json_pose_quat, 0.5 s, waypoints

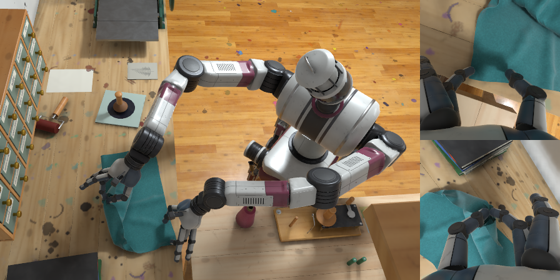R 924 -355 130, 65 -15 -74, 18 -92 34, 0, tips 0 -10 144, 23 77 146, 0 7 145, -23 77 145. L 848 -163 25, 52 -29 -81, -49 -87 0, 56, tips 0 38 145, 23 -102 130, 0 -36 147, -23 -102 129. Camera 1161 106 1189, -48 -28 -83, -62 78 10
{"right": {"position": [0.924, -0.355, 0.130], "rotation": [0.132, 0.923, 0.146, 0.332], "gripper": 0.000, "thumb": [0.000, -0.010, 0.144], "index": [0.023, 0.077, 0.146], "middle": [0.000, 0.007, 0.145], "ring": [-0.023, 0.077, 0.145]}, "left": {"position": [0.848, -0.163, 0.025], "rotation": [0.080, 0.920, -0.239, 0.301], "gripper": 0.056, "thumb": [0.000, 0.038, 0.145], "index": [0.023, -0.102, 0.130], "middle": [0.000, -0.036, 0.147], "ring": [-0.023, -0.102, 0.129]}}

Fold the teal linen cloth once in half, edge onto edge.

{"right": {"gripper": 0.001, "thumb": [0.000, -0.001, 0.140], "middle": [0.000, -0.006, 0.139]}, "left": {"position": [0.848, -0.164, 0.020], "rotation": [0.082, 0.918, -0.247, 0.300], "thumb": [0.000, 0.037, 0.145], "index": [0.023, -0.103, 0.129], "ring": [-0.023, -0.102, 0.130]}}
